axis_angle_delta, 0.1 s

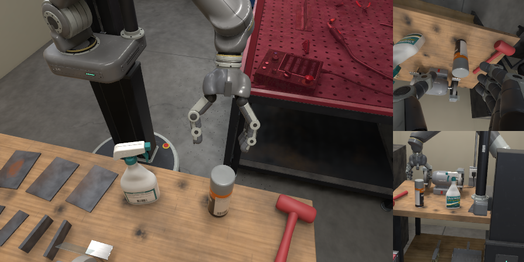R 352 580 261, 46 7 -88, -16 99 -1, 94, tips 0 -62 176, 30 55 178, 0 55 178, -30 55 178. Camera 763 616 744, -64 -16 -75, -24 97 0

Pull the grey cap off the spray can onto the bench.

position: 1.3 0.8 -1.4; rotation: 0.41 -0.84 0.36 2.2; gripper: 8.2; thumb: 0.0 1.1 0.1; index: 0.0 -0.8 0.0; middle: 0.0 -0.8 0.0; ring: 0.0 -0.8 0.0
